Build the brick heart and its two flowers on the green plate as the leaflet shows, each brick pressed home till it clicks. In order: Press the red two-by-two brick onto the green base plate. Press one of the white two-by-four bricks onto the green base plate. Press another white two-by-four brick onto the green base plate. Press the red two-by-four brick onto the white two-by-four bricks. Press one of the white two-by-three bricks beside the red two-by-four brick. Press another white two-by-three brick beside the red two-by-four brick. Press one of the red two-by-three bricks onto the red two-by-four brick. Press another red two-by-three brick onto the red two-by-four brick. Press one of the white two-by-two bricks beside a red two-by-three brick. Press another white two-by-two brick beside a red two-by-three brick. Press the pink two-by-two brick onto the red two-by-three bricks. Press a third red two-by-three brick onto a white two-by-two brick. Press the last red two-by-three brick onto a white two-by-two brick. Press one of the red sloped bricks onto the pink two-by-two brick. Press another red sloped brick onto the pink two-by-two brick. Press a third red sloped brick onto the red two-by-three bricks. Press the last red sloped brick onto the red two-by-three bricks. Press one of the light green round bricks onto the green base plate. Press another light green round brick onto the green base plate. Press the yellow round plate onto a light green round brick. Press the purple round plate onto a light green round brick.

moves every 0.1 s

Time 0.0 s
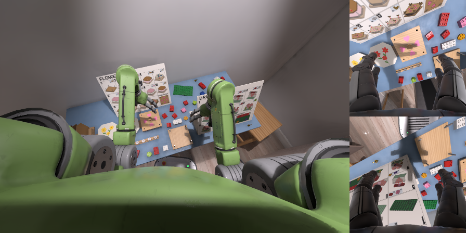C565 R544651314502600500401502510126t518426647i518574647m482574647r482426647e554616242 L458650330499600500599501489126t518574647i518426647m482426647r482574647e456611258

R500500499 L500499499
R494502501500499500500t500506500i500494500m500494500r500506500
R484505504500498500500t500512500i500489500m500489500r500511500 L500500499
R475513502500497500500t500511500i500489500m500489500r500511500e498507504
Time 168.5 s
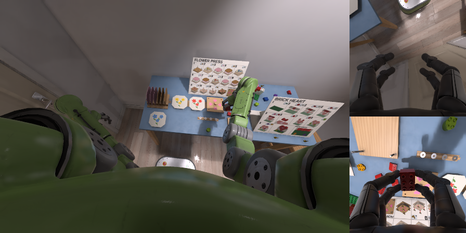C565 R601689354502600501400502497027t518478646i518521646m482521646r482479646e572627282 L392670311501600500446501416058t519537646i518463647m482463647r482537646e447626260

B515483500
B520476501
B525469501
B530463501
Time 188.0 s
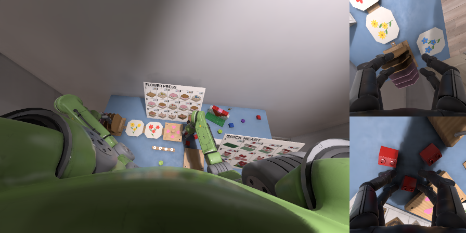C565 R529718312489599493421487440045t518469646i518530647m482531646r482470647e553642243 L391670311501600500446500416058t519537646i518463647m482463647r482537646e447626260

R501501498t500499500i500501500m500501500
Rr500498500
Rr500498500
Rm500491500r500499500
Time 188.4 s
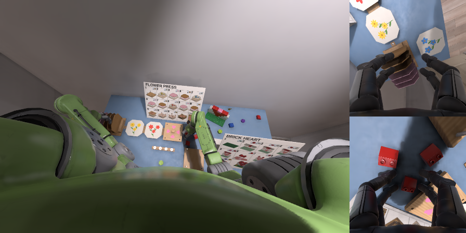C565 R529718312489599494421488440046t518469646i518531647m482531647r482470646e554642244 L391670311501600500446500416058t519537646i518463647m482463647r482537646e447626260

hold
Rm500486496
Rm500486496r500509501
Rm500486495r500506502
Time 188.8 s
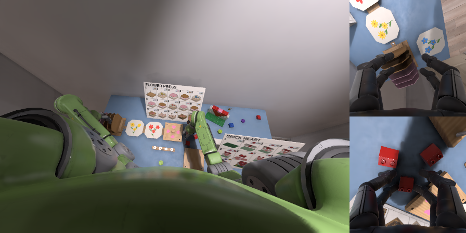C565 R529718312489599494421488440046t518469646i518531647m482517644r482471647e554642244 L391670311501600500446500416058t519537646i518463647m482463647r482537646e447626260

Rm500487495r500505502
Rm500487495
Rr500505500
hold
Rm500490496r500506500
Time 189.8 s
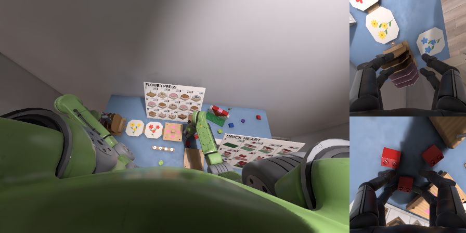C565 R531717313489599494421488440046t518469646i518531647m482514643r482470649e554642243 L392670311501600500446501416058t519537646i518463647m482463647r482537646e447626260

R515499505
R517499505499500500500m500492497r500508499
R517500504
R513501502499500500500
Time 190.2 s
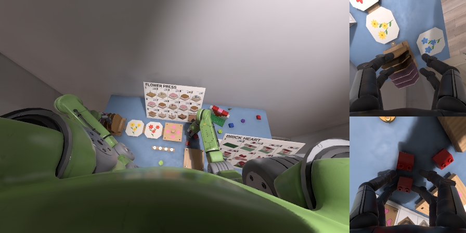C565 R537717315489599493421487440046t518469646i518531647m482513642r482469649e554642245 L391670311501600500446500416058t519537646i518463647m482463647r482537646e447626260

R508503501
R504503500
hold
hold
Rm500493498r500505500
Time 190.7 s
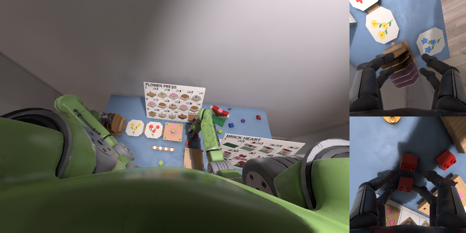C565 R539717315489599493421487440046t518469646i518531647m482515643r482471649e554642246 L392670311501600500446501416058t519537646i518463647m482463647r482537646e447626260

Rm500497499r500502500
Rm500500499r500499500
Rt500498500i500502500m500501500r500498500
Rt500497500i500503500r500496500
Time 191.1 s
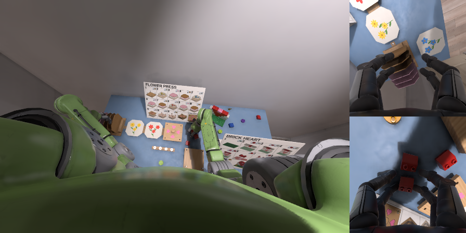C565 R539718315489599493421487440047t518469646i518531647m482517643r482472649e554642246 L391670311501600500446500416058t519537646i518463647m482463647r482537646e447626260

Rt500497500i500504500m500501500r500495500
Rt500496500i500504500m500505500r500492500
Rt500498500i500502500m500515502r500488499
Rt500501500i500499500m500515502
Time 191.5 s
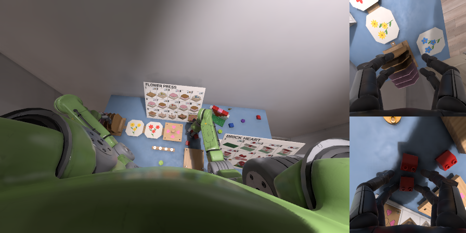C565 R539718315489599493421487440055t518464646i518535647m482524644r482469647e554642246 L391670311501600500446500416058t519537646i518463647m482463647r482537646e447626260

Rt500501500i500499500m500510502r500490499
R501499499t500501500
R501492499
R501483500500501499500r500499500
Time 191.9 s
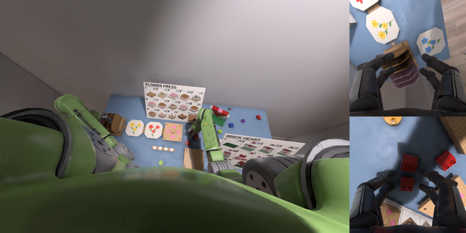C565 R539716315489599492421487440053t518465646i518535647m482534646r482460646e554642246 L391670311501600500446500416058t519537646i518463647m482463647r482537646e447626260

R503481504502504497500r500504500
R504485507503508496500r500505500
R504489511504513493500
R501492513504516492500m500501500
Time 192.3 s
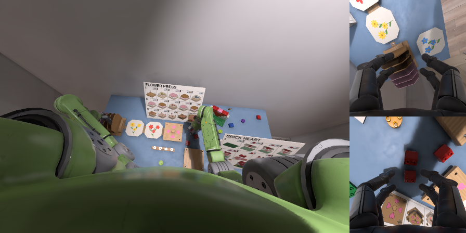C565 R540710319495600497414495450053t518465646i518535647m482534646r482464646e554641245 L391670311501600500446500416058t519537646i518463647m482463647r482537646e447626260

R494495510503518494500
R487498505502518496500r500501500
R486499501501515498500
R488499499500510500500
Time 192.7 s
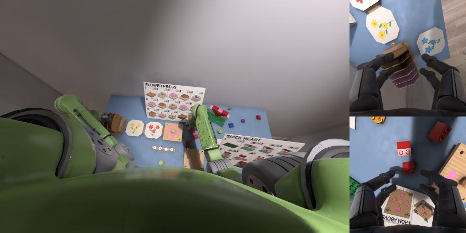C565 R536709322502600501404502473053t518465646i518535647m482534646r482465646e553641247 L391670311501600500446500416058t519537646i518463647m482463647r482537646e447626260

R494499499500505501500
hold
R501500499
R501500499500500500500
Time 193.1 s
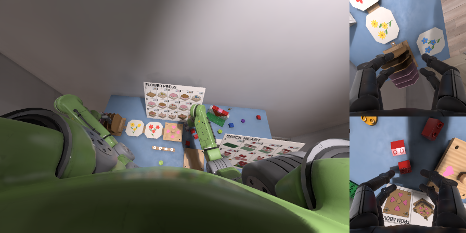C565 R534709323502600501403502477053t518465646i518535647m482534646r482465646e553641247 L391670311501600500446500416058t519537646i518463647m482463647r482537646e447626260

R501501499500498500500t500503500i500497500m500498500r500502500
R501505499501488500500i500495500m500495500r500505500
R503511500501480500500t500511498i500484497m500485497r500516497
R503516500501485500500t500502500i500497500m500497500r500503500
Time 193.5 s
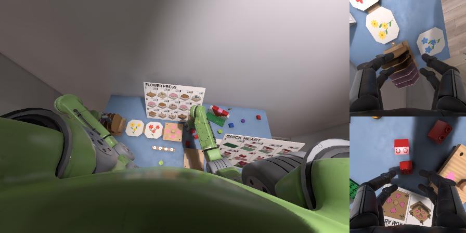C565 R535711322502600501407502462042t518470646i518528646m482529646r482471646e553642247 L391670311501600500446500416058t519537646i518463647m482463647r482537646e447626260

R502517500t500498501i500503501m500503501r500497501
R501514499i500507501
R501510499
R501505498
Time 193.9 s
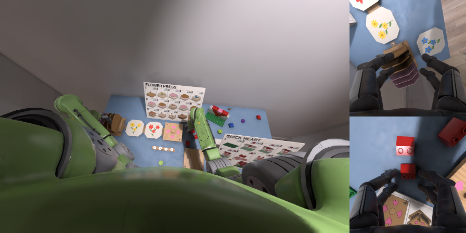C565 R535717323502600502409502458046t518469647i518530647m482531646r482469647e553642248 L391670311501600500446500416058t519537646i518463647m482463647r482537646e447626260

hold
R500500499
hold
Rt500504500i500497500m500497500r500503500
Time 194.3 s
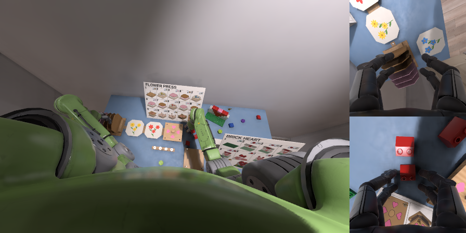C565 R535718322502600502409502458047t518469647i518531646m482531647r482469647e553642248 L391670311501600500446500416058t519537646i518463647m482463647r482537646e447626260

R500500500500499500500t500509500i500492500m500492500r500509500
R499500500t500513500i500488500m500488500r500512500
Rt500513500i500488500m500488500r500512500
Rt500506500i500489500m500489500r500511500
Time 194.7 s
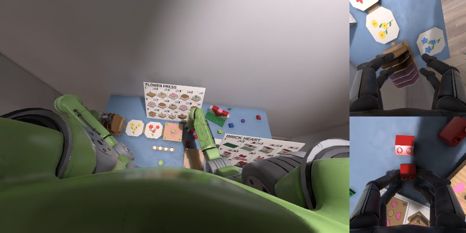C565 R535719323502600502410502457028t518480648i518523647m482519647r482481647e552642248 L391670311501600500446500416058t519537646i518463647m482463647r482537646e447626260

Rt500503498i500496498m500498499r500503499
R500498499t500506496i500490496m500496497r500505497
R501487499t500510495i500486494m500493496r500507495
R502474500i500487495
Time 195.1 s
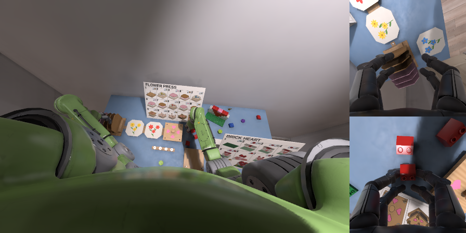C565 R535715323502600502410502457027t518480646i518522646m482512643r482489643e553642248 L391670311501600500446500416058t519537646i518463647m482463647r482537646e447626260

R506466502500496500500t500511497i500485495m500494498r500505498
R511462507500492500500
R522463516499489500500m500499500
R533468526499487500500
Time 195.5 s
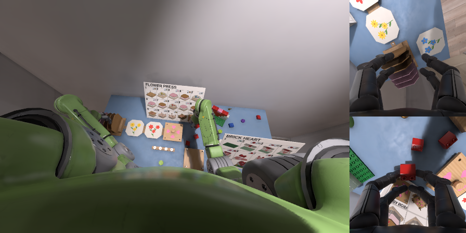C565 R542699328501600502416502446026t518480647i518522646m482508642r482492642e553640250 L391670311501600500446501416058t519537646i518463647m482463647r482537646e447626260

R539476530499486500500
R541483531500486499500
R544489533500486499500
R547494535500486499500
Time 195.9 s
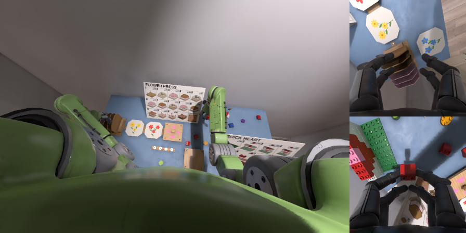C565 R558693340500600502427502431026t518480647i518522646m482509643r482492642e555636264 L391670311501600500446500416058t519537646i518463647m482463647r482537646e447626260

R548496536501486499500
R546498534501486499500
R539498529501488500500
R531500522501490500500
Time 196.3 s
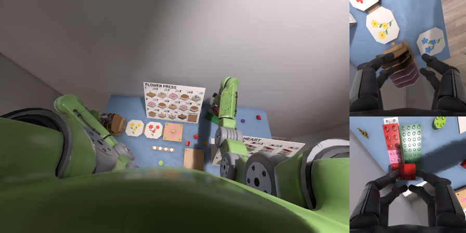C565 R579692355499600502444501417026t518480647i518522646m482509643r482492642e562629280 L391670311501600500446500416058t519537646i518463647m482463647r482537646e447626259

R520505514501494499500
R510509506501497499500
R504506501
hold
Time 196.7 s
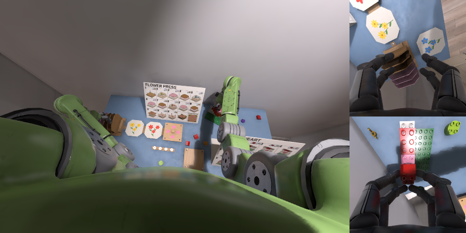C565 R583695358500600502448502414026t518480647i518522646m482509643r482492642e565627285 L391670311501600500446500416058t519537646i518463647m482463647r482537646e447626259

hold
hold
R500502498t500514495i500482494m500496498r500504499
R501504497t500522491i500471488m500486493r500514493
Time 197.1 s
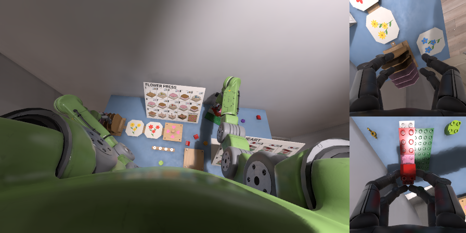C565 R583696358500600502448502415026t518480647i518522646m482507642r482494642e565628284 L391670311501600500446500416058t519537646i518463647m482463647r482537646e447626259

R501503497t500527487i500463482m500479488r500521488
R501502498i500463481
R501502498t500528487i500461481m500480489r500520489
R501502499t500527487i500461480m500480488
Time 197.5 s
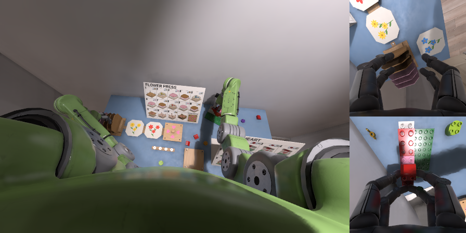C565 R584697358500600503448502415025t518481646i518522646m482506641r482496641e565628284 L391670311501600500446500416058t519537646i518463647m482463647r482537646e447626259

R500502499
R500501499
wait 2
R500501499
R500501500500501500500
hold
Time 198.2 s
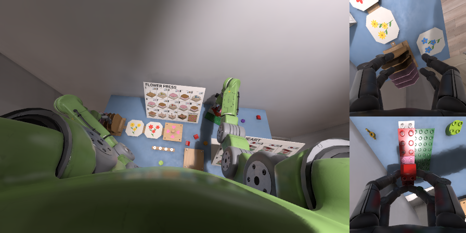C565 R584697358501600503447502415025t518481646i518522646m482506641r482496641e566628284 L391670311501600500446500416058t519537646i518463647m482463647r482537646e447626260

R500501501
R500502500
R500502499
R501501498
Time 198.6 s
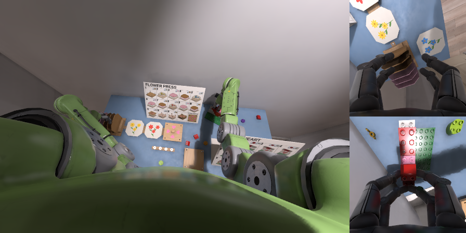C565 R584697359501600502447502415025t518482646i518522646m482506641r482496641e566628285 L391670311501600500446500416058t519537646i518463647m482463647r482537646e447626260

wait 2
R500501499
R500502499
R500503499
R500505499
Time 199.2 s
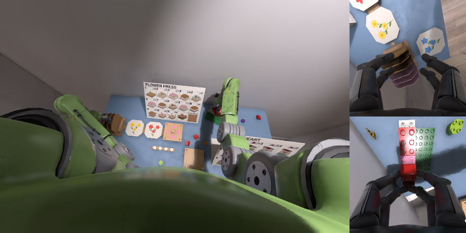C565 R584698359501600503447503415025t518482646i518522646m482506641r482496641e566628285 L391670311501600500446501416058t519537646i518463647m482463647r482537646e447626260

R500507499
R500508499
R500508498
R500508498
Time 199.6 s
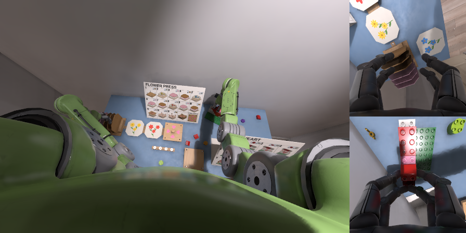C565 R584699359501600503447503415025t518482646i518523646m482506641r482496641e566628286 L392670311501600500446501416058t519537646i518463647m482463647r482537646e447626260

hold
hold
R500506498t500514495i500479493m500489495r500510495
R501505498t500501500i500499500m500499500r500501500
R501503498t500499500i500501500m500501500r500499500
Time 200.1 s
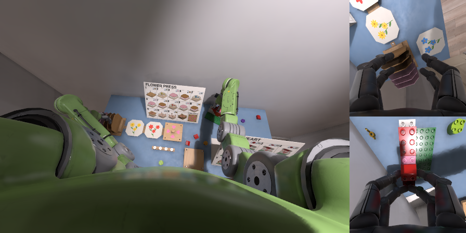C565 R584698359501600502447503415026t518481646i518524646m482506642r482495642e566628286 L391670311501600500446501416058t519537646i518463647m482463647r482537646e447626260

R500502498t500498500m500501500r500499500
Rt500498500i500501500m500501500r500498500
R500498498t500498500i500501500m500502500r500497501
R500489498t500492500i500508500m500515503r500484503
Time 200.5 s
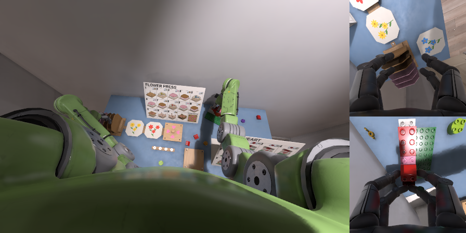C565 R584699358501600502447502415031t518478646i518526646m482508642r482493642e565628285 L391670311501600500446500416058t519537646i518463647m482463647r482537646e447626259

R499479498t500487500i500513500m500523504r500476504
R497476495500501500500t500487500i500513500m500523503r500476503
R493479489500504500500i500507500m500516502r500483502
R485483481500507500500i500501500m500509501
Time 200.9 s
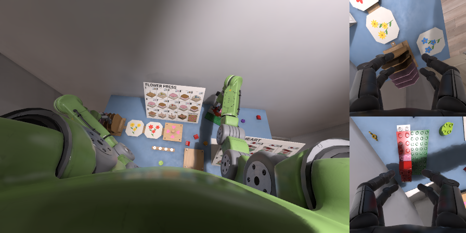C565 R582690356501600503445503417058t518464646i518539647m482532646r482468646e564628281 L391670311501600500446500416058t519537646i518463647m482463647r482537646e447626259

R477486473499509500500
R469490463499511500500r500498500
R463493457499513501500i500499500m500501500
R461497455499513501500
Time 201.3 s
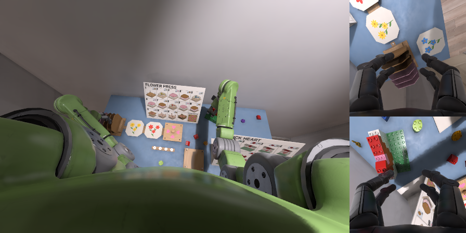C565 R569685342501600503432503427058t518463646i518538647m482536647r482464646e558633266 L391670311501600500446500416058t519537646i518463647m482463647r482537646e447626259

R461501455499514501500
R462508455499514501500
R463516455499514501500
R466525459499514501500
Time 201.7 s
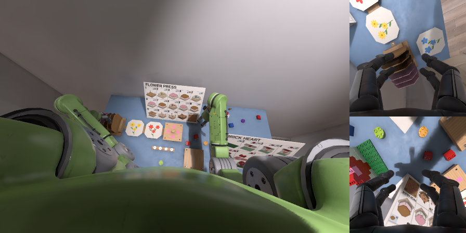C565 R553688323502600503418503442058t518463646i518538647m482536647r482463646e554638247 L391670311501600500446500416058t519537646i518463647m482463647r482537646e447626260

R470531464499513501500
R477535472499512501500
R484536480500510501500
R491531488500508501500
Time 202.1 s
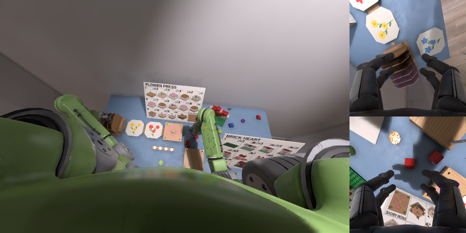C565 R542702311502600502409502458058t518463646i518538647m482536647r482463646e555641235 L391670311501600500446500416058t519537646i518463647m482463647r482537646e447626260

R497523494500506501500
R500513497
hold
hold
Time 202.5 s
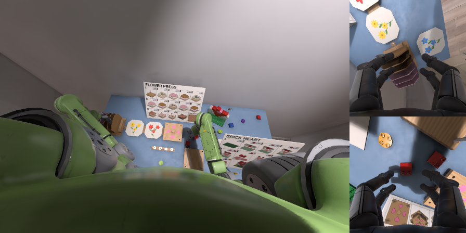C565 R541709310501600501407502463058t518463646i518538647m482536647r482463646e555642234 L391670311501600500446500416058t519537646i518463647m482463647r482537646e447626260

hold
R502505503t500505500i500495500m500495500r500505500
R503511506501501500500
R503515504i500495500
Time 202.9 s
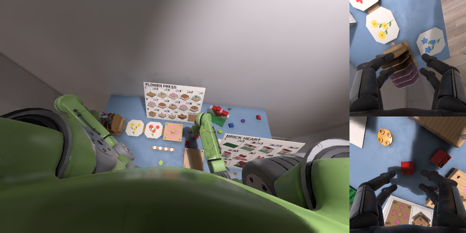C565 R542712312501600502407502464050t518468647i518534647m482533647r482467646e555642235 L391670311501600500446500416058t519537646i518463647m482463647r482537646e447626260

R501517501t500506499i500491499m500492499r500508499
R501515500t500501500i500499500m500499500r500501500
R501510500t500499500i500501500m500501500
R501505500r500497501
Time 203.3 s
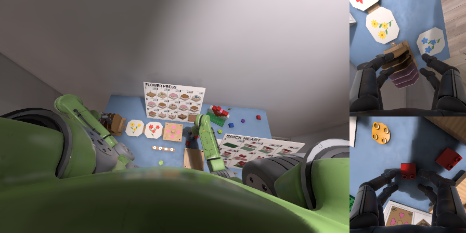C565 R542718312501600502407502464046t518469646i518531646m482531646r482469646e555643236 L391670311501600500446500416058t519537646i518463647m482463647r482537646e447626260

hold
hold
hold
R500500498t500505500i500495500m500495500r500506500
R499501497499500500500t500511500i500489500m500489500r500511500
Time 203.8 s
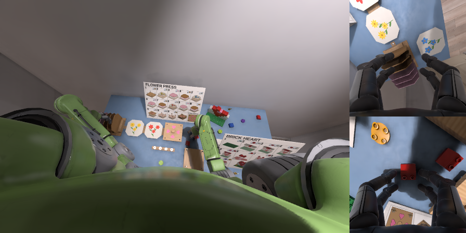C565 R542718312501600502407502464045t518470646i518531646m482530646r482469647e555643236 L391670311501600500446500416058t519537646i518463647m482463647r482537646e447626260

Rt500511500i500488500m500488500r500512500
Rt500511500i500488500m500488500r500512500
Rt500500499i500499500m500499500r500501500
R501498499t500503498i500494497m500497498r500503498
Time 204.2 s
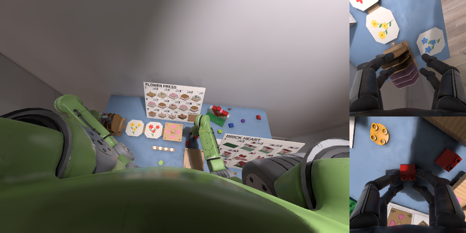C565 R541718311501600501407502464028t518478647i518523648m482518647r482482647e555643236 L391670311501600500446500416058t519537646i518463647m482463647r482537646e447626260

R501488499t500507497i500489495m500494496r500507496
R501476500501502500500t500509497i500488495m500491496r500510496
R502468502501510500500t500510497i500488496m500492497r500508497
R504465502500520500500i500488497m500495499
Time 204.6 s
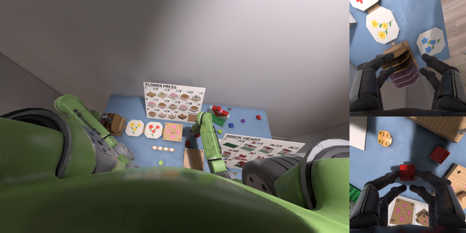C565 R542707312502600502403502474027t518479646i518521646m482510642r482491642e555642235 L391670311501600500446500416058t519537646i518463647m482463647r482537646e447626260

R508466505499527500500m500498500r500502500
R513468508499530500500
R518471511499531500500
R521474513499532500500
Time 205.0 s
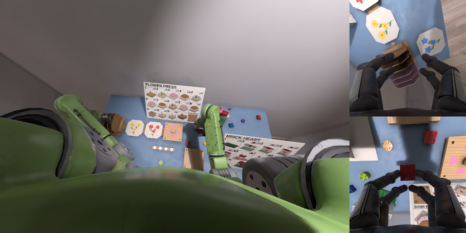C565 R549694317502600501402502519027t518479646i518522646m482509642r482492643e554641238 L391670311501600500446500416058t519537646i518463647m482463647r482537646e447626260

R525478514500532500500
R527481515500531499500
R529484517500531499500
R530488518499531500500
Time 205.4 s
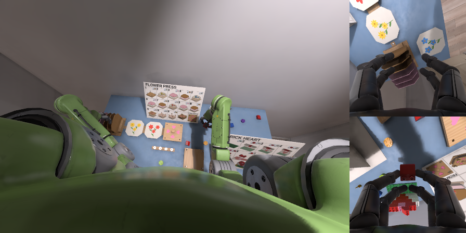C565 R561686324502600500422502562027t518479646i518522646m482509642r482492643e555640247 L391670311501600500446500416058t519537646i518463647m482463647r482537646e447626260

R530492518499531500500
R531494518500531499500
R532497518500531499500
R532499519500531500500
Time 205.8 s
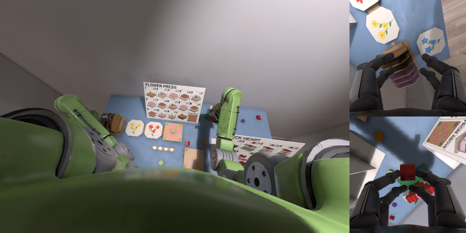C565 R575685333501600498459503591027t518479646i518522646m482509642r482492643e558639257 L391670311501600500446500416058t519537646i518463647m482463647r482537646e447626260

R532500518501531500500
R532501517501531499500
R531502517500531499500
R531503517500531499500
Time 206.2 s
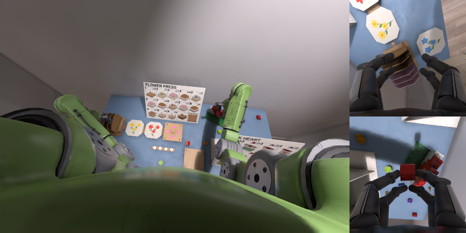C565 R590686341500600497506503600027t518479646i518522646m482509642r482492643e563637267 L391670311501600500446501416058t519537646i518463647m482463647r482537646e447626260

R530504517501531499500
R529505517501530499500
R524508514501526499500
R518513510501520499500
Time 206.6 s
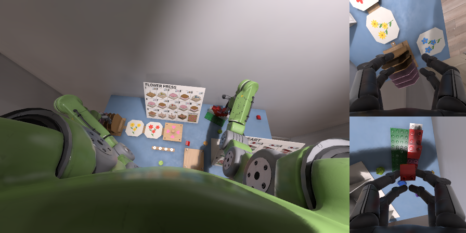C565 R602689348500600497546503589027t518479646i518522646m482509642r482492643e569634276 L391670311501600500446500416058t519537646i518463647m482463647r482537646e447626259

R509517505501512500500
R502516501
R499510498
R499503498
